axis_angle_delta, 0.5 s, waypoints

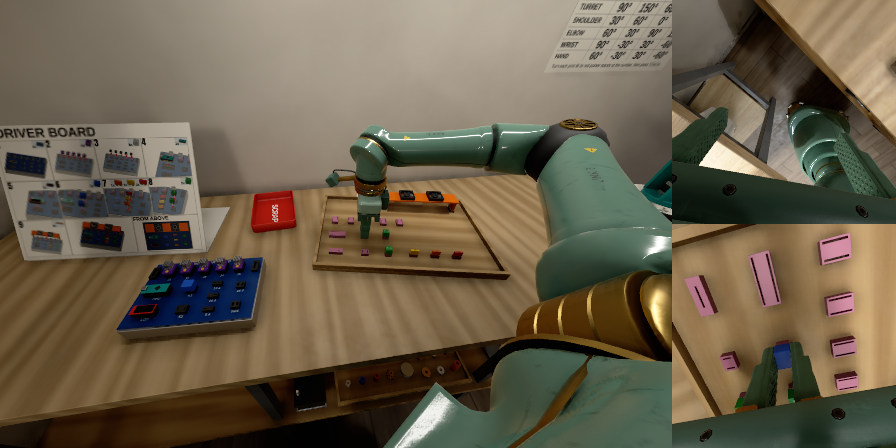R 476 -372 32, 0 0 -100, 75 -66 0, 15. L 452 359 237, 0 0 -100, 0 -100 0, 110. Base. Head -38 40. Camera 182 -52 412, 61 -47 -64, -61 -79 0

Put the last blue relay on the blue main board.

right position: 0.0 0.0 1.5; rotation: 0.48 -0.82 0.32 0.1; gripper: 0.0
left position: 0.0 0.0 0.0
base: 0.0 0.0 0.0
